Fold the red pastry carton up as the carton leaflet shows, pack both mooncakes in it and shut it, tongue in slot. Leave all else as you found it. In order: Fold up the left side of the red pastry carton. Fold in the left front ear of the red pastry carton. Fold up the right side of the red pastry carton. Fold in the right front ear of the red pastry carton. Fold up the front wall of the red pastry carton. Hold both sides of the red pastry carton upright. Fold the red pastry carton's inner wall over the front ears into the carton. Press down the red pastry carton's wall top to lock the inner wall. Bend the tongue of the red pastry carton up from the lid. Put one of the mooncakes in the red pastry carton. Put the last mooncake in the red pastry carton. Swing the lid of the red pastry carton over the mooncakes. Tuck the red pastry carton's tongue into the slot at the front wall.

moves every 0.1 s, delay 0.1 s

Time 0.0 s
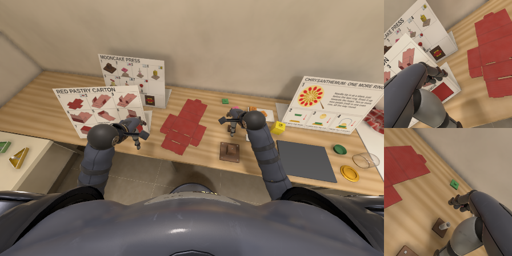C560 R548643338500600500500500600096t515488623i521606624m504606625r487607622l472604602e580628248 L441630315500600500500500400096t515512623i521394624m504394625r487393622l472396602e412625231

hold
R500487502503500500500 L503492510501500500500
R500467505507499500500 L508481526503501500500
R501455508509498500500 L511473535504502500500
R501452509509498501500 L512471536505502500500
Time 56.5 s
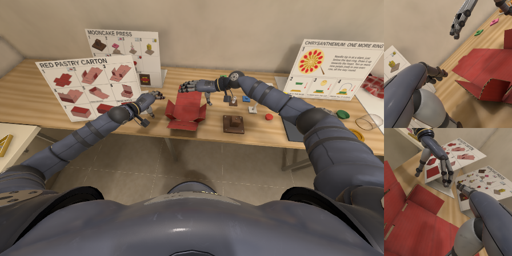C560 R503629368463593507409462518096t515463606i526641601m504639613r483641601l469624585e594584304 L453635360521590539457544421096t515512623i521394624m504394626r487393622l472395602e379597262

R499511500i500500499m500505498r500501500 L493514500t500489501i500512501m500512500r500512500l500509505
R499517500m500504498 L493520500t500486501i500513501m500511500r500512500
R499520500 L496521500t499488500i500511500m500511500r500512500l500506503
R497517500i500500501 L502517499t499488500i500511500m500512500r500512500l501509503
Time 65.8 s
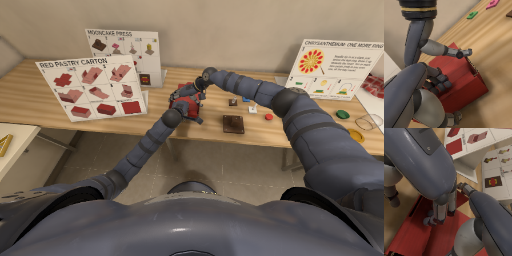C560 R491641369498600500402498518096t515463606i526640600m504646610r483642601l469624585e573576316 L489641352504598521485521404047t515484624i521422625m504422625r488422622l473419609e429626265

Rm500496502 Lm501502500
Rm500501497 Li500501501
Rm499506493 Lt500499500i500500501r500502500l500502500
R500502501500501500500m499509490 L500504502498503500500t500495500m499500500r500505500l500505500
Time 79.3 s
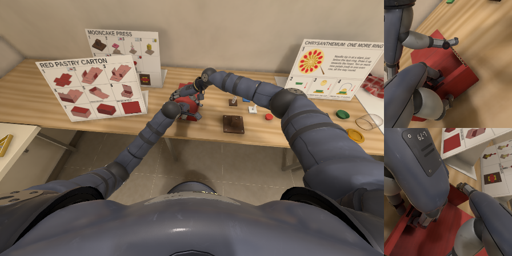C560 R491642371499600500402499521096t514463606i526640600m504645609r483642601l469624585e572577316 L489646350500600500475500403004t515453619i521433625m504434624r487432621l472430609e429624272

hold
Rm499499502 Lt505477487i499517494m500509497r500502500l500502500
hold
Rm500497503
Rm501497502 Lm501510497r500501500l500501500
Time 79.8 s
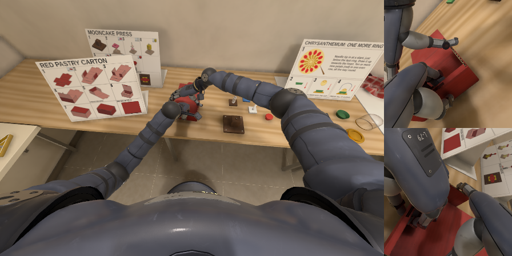C560 R491642371499600500402499521096t514463606i526640600m504646610r483642601l469624585e572577316 L489647350500600500475500403003t515452620i520433624m504435624r487435621l472433609e429624272

Rm502500499
Rm502502496
hold
Rm499499501
hold
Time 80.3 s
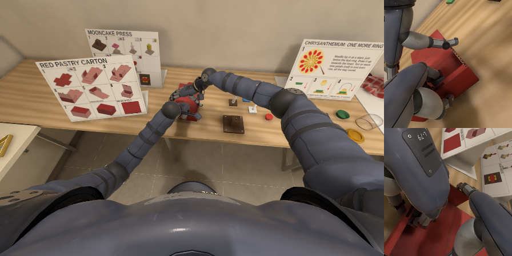C560 R491642371499600500402499521096t514463606i526640600m506647607r483642601l469624585e572577316 L489646350500600500475500403003t515452620i520433624m504435624r487435621l472434609e429624272

hold
hold
hold
R501495500501499507500 L501500501
R504486501502498513500t501500500 L501502501
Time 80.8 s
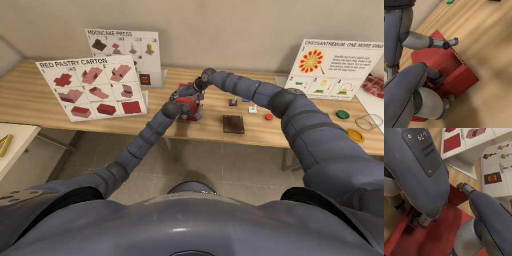C560 R491642371499600500402499521096t514463606i526640600m504645609r483642601l469624585e573577315 L489646350500600500475500403003t515452620i520434624m504435624r487435621l472434609e429624272

R508478501503499516500t500500499i500501498m500502498r500501499l500501499 Lt505477488i500518494m500510496r500502500l500501500
R511473499503500514500t499500500i498499499m500499496r502501496l500501498 L500501500t504484493i500514496m500509497
R519476491502500509500t500501500i497495503m500493497r503500497 Lt503488495i500512497m500507497
R527483483501499504500t501500501i496492506m500492497r503496500l500501499e537495486 Lt503487494r501504499
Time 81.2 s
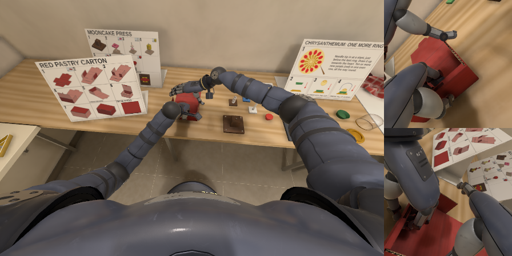C560 R494632370479598504404478519096t514463606i525640599m504644608r484642599l470624585e585580310 L489647350500600500475500403004t516452621i521433625m504435625r487436622l472434609e429624272

R530492477500498501500i497493506m500495499r502492504e536494484 Li500513496m500508497l500501500
R529498474500497500500i498495504m500494501r501491505e533496482
R528502472499497499500i499497502m500494502r501494504
R526504472499496498500r501497502
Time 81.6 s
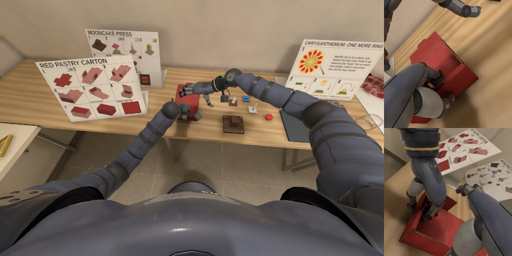C560 R505629362477597505404476517096t515463607i522632606m504636606r487635602l469625584e597578305 L489647350500600500475500403004t516453621i521433625m504436624r488438621l472435609e429624272

R521503477m500497501
R515502484499498499500r500499501
R508502491i501498501 Lt503484492i499514496
R502502496 Lt503485493i499513496
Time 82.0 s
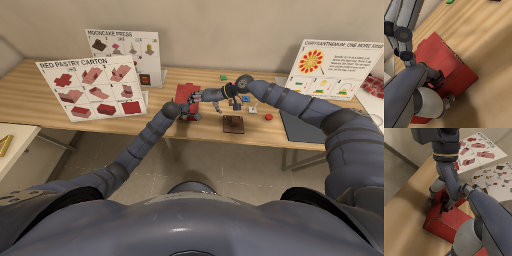C560 R515630352478598503403478513096t515463607i520632605m504631608r488631604l469625583e607578297 L489647350500600500475501403004t516453621i521433625m504436624r488438621l472435609e429624272

Ri502497503
Ri502497503 Lt503484493i500514496
Lt503481491i500516495m500509497r500503499
Ri503496503 Lt504477488i499518494m500510496r500504499
R500504499500498499500t500507506i502489508m500491507r500491508l502493508 Lt503479488m501509496
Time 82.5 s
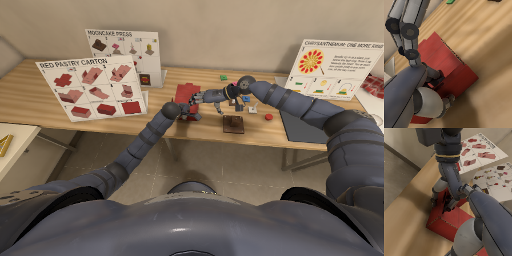C560 R515630351478597503403477513096t515463607i520631606m504631608r487631605l469625583e607578297 L489647350501600501475501403003t517453621i521433625m504436625r488438621l472435609e429624271

R500509497500497499500t500513509i501486511m500487510r500487510l503490511 Lt502485493i499514496m501507497r500503499
R499513494500497498500i500488510m500488510r500486510l502490511 Lt503481490i500516494m501508496
R498511493500498499500t500508506i500489508m500488509r500486509l501489509 Lt503478488i500518494m500510496r500504499
R499510494t500505504i500488508m500488508r500488507l500489509 Lt504476486i500519493
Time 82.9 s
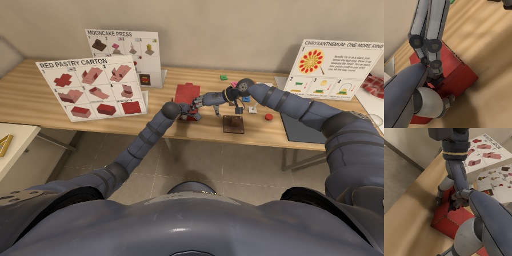C560 R515635348478598502403478509096t515476616i521616618m504617620r487615617l472613596e607580296 L489647350501600500475500403003t517453621i521434625m504436624r487438621l472435609e429624271

R500510497i500493504m500494503r500495503l500494504 Lt503479489i499517495m500509497r501503499
R500510500t500503502i500493504m500494503r500495502l500495503 Lt502486493i499513496m500507497r501501499
R500510500t500505502
R500510500t500509504 Lt502483491i499515495r500503499
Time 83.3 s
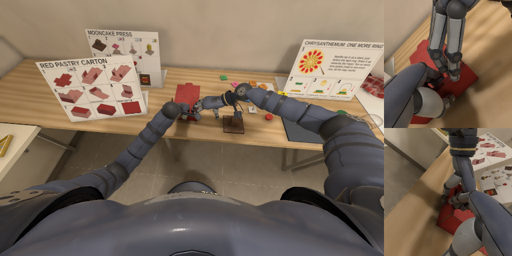C560 R515638348478598502403478509096t515480619i521607623m504609624r488608621l472605601e607581296 L489647350500600500475500403003t517453621i521434625m504436625r488438621l472435609e429624272

R500512500t500508502i500494502m499494501 Lt502484492i500514495r500503499
R500514500t500520504i499487504m499490502
R500515499t501535503i499480505m499485503 Lt503481490i500516494m501508496
R500516499m499485503 Lt503478488i499518494m501509496r500504499
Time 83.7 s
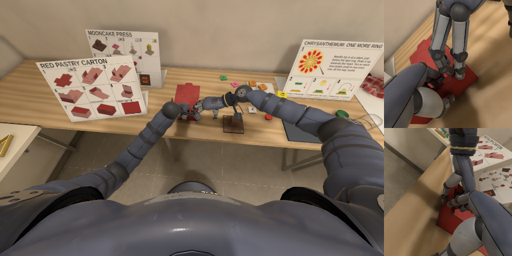C560 R515639349475597503404475509092t515496624i521597627m505609623r488606621l472604602e606583295 L489647350500600500475501403003t516453621i521433625m503436625r488438621l472435609e429624272

R501517499t501518500m499486503 Lt503476487i499519493m501510496
R501518499t499473498i501519496m499497503l501498501
Rm499496503 Li499520493m500511496r501505498l500501500
Rm498495504
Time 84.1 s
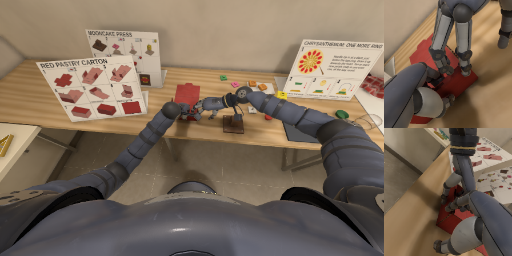C560 R515640349473596504404473509084t515504626i521596627m505610623r488606621l472603602e606585295 L489647351500600501475501403003t516452621i521433625m504436625r487438621l472435609e429624272

Rm498492505l500500501
Rm498490505
R498516499m498489505
R498518499m497488505l499501499
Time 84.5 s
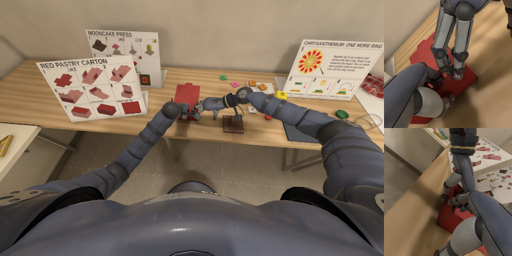C560 R515640349472596504404472509096t515488623i521605624m505612623r488606621l472603603e606585294 L489647351500600501475501403003t516452621i520433625m503436625r488438621l472436609e428624272

R498519499m497487505
R498519499m497486505
Rm497485505
Rm497484505
Rm497483505
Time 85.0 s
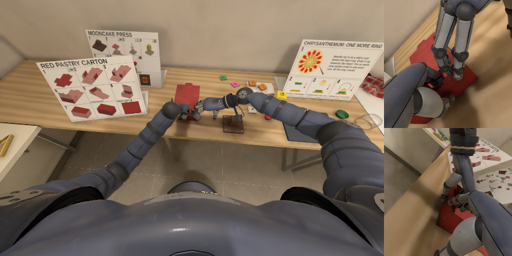C560 R515640349471596505405471508096t515488623i521605624m505611624r488606621l471604602e606586294 L489647351500600501475501403003t516452621i520433625m503436625r488438621l472436609e428624273

R498520499m497482505e493495510
R498522499m497482505
R499523500m497481505 Lt503478488m501512495r500505498
hold
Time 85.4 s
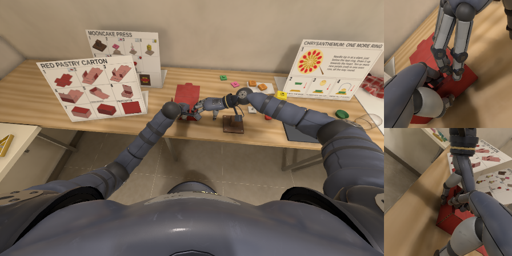C560 R514640349471595505405470508096t515488623i521605624m504610624r488606621l471604602e606585295 L489647351500600501475501403003t516452621i520433625m503435625r488438621l472436609e428624273

Rm497480505
Rm497479505
hold
R499517500m497478505
R499507500m497477505
R500499502496499490500
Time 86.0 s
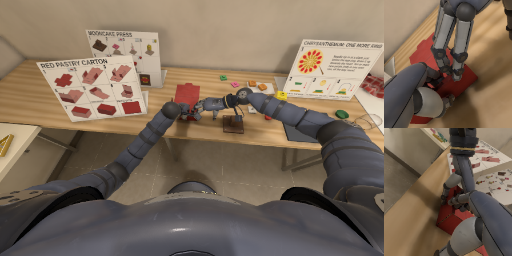C560 R514640349471596505405470508096t515488623i521605624m503608625r488606621l471604602e607584295 L489647351500600501475501403003t516452621i520433625m503435625r487438621l472436609e429624273

R501494505m499479503
R504494511
R505498516m500489500
R503501518m501510498
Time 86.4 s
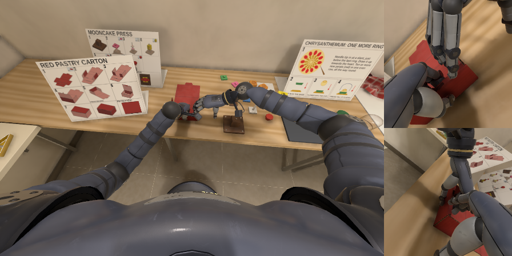C560 R515637351477597502403477508093t515488623i521606624m502588629r488606621l471604602e605581297 L489647350500600500475500403003t516453621i520434625m504436625r487439621l472436609e429624272

R502508517m502517497 L500500500t501480490i500518494
R502512513m502516497 Lt500486493i500515495m501508496r500502499
R503514507 Lt500487495i500514496
R504511502 L500501500t500487494
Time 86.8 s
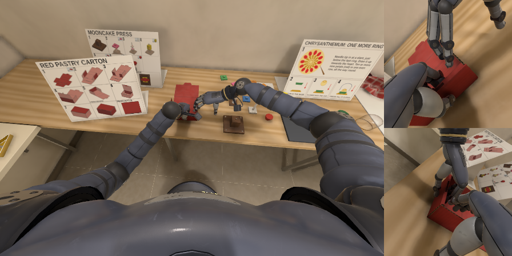C560 R516640357479598501403479508096t515488623i521606624m504602626r488606621l471604602e602583299 L489647350500600500475500403003t516453622i521434625m504437625r487440621l472436609e429624272

R505506500 Lt500486494m500507497
R505502500 Lt500483492i500514495m500508497l500501500
R504501500 Lt500485493m500507497
R503501500
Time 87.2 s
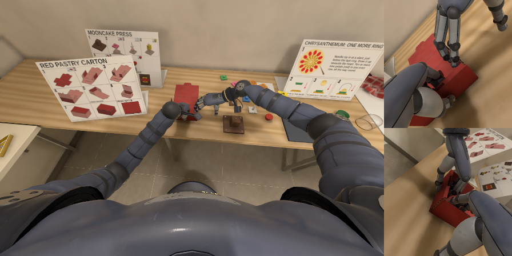C560 R518643357479598502403479508096t515488623i521607624m504606625r488606621l471604602e601584299 L489647350500600500475500403004t516454622i521434625m504437624r487440620l472436609e429624272

Ri499497501 Lt500481491i499516495m501508496
Lt501478489i499518494m501510496
Lt501474486i499520493m501511495r501502499
R501500500i499496502 Lt501475486
R499498500
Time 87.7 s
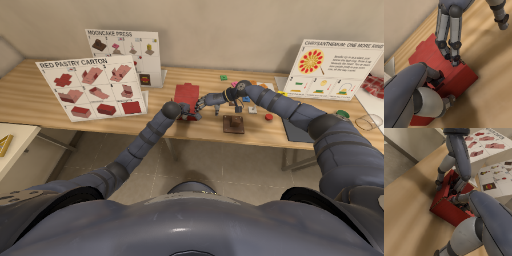C560 R519643357479598502403479508096t515488623i521608623m504606625r488606621l471604602e602584299 L489647350500600500475500403003t517454622i521434625m504437624r487440620l472437609e429624272

R496495499i499495502
R494491498i500495502e502493503
R494486495i500498501e505490503
R494485489i501502500
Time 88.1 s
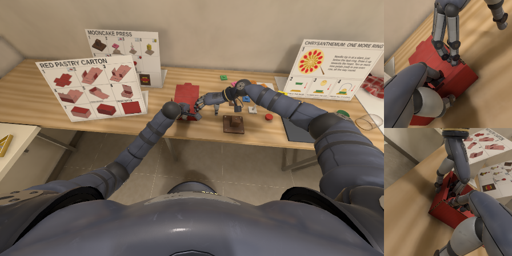C560 R517639357479598502403479508096t515488623i521602625m504606625r488606621l471604602e603582299 L489647350500600500475500403003t517453622i521434625m505437624r488439620l472437609e429624272

R495490480
R497497478i500503499
R498504485
R499508493
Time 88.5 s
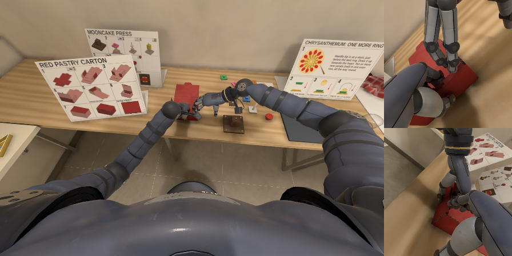C560 R515636349479598502403479508096t515488623i521604625m504606625r488606621l471604602e606580297 L489647350500600500475500403003t517453622i521434625m505437624r488439620l472437609e429624272

R499509498 Lt500478489i499518494m500510496r500501500
R500510499 Lt500477488i499519493
R500512499 Lt500478488
R499514500 Lt500477488m500511495r500502499
